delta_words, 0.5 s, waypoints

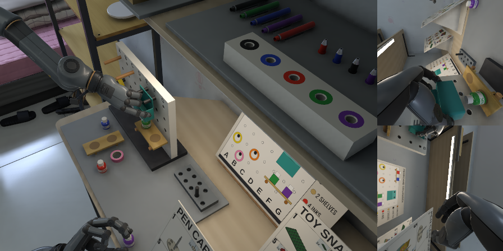R -150 742 335, 98 1 -20, 14 -77 63, 27, tips 17 25 123, 26 69 125, 6 68 125, -13 40 67. L -150 704 758, 68 61 42, -59 11 80, 50, tips 16 -3 124, 28 -93 125, 6 -45 63, -14 -43 56. Camera 921, 0 73 69, 100 0 0

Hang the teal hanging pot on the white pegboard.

R right 0 close 1t500499500i500500500m500500500r500500500 L right 0 tipaway 0 open 2t500501500i500499500m500500500r500500500
